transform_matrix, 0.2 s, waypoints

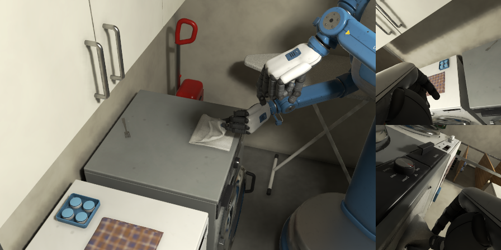R 530 -396 923, 68 -69 -25, 71 70 -1, 0, tips 22 56 175, 26 75 177, 9 64 89, -14 61 80, -31 59 73. L 599 -23 1317, 0 -1 -100, -94 35 0, 43, tips 21 -22 177, 21 -111 178, 8 -62 105, -14 -57 93, -30 -56 85. Camera 1300 740 2044, -35 -68 -64, -89 46 0
right matrix: -0.181 0.713 0.677 0.530 0.169 0.701 -0.693 -0.396 -0.969 -0.011 -0.247 0.923; gripper: 0.000; thumb: 0.022 0.056 0.175; index: 0.026 0.075 0.177; middle: 0.009 0.064 0.089; ring: -0.014 0.061 0.080; little: -0.031 0.059 0.073
left matrix: -0.346 -0.938 -0.001 0.599 -0.938 0.346 -0.008 -0.023 0.008 -0.002 -1.000 1.317; gripper: 0.043; thumb: 0.021 -0.022 0.177; index: 0.021 -0.111 0.178; middle: 0.008 -0.062 0.105; ring: -0.014 -0.057 0.093; little: -0.030 -0.056 0.085

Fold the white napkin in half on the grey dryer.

right matrix: -0.181 0.713 0.677 0.546 0.168 0.701 -0.693 -0.411 -0.969 -0.011 -0.247 0.944; thumb: 0.024 0.079 0.166; index: 0.028 0.053 0.167; middle: 0.009 0.063 0.089; ring: -0.014 0.061 0.079; little: -0.030 0.059 0.074
left matrix: -0.347 -0.938 -0.001 0.599 -0.938 0.347 -0.007 -0.023 0.007 -0.001 -1.000 1.317; middle: 0.009 -0.061 0.105; ring: -0.014 -0.058 0.093; little: -0.030 -0.056 0.084
